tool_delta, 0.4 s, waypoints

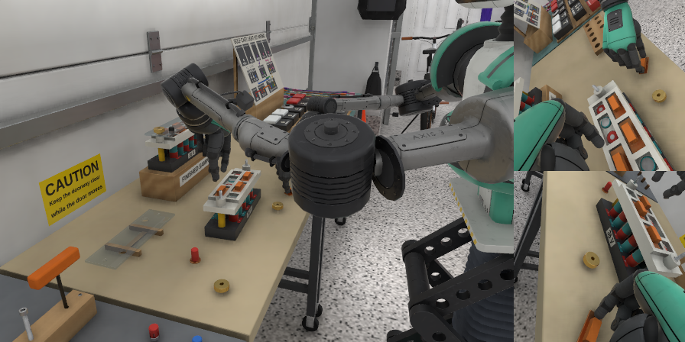R 99 430 930, 0 100 -1, -78 0 -63, 19, tips 15 23 124, 15 71 125, 7 43 74, -10 40 66, -21 39 60. L -79 317 763, 2 100 -2, -25 -1 -97, 19, tips 15 -23 125, 16 -71 125, 6 -43 74, -10 -40 65, -22 -39 59. Base. Camera 1298, 0 38 92, 100 0 0

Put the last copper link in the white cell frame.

R500501501500500500492t500504500i500494500m500500500r500501499l500500500 L501534503500500473492t500495499i500505500m500500500r500500500l500500500 B500500500
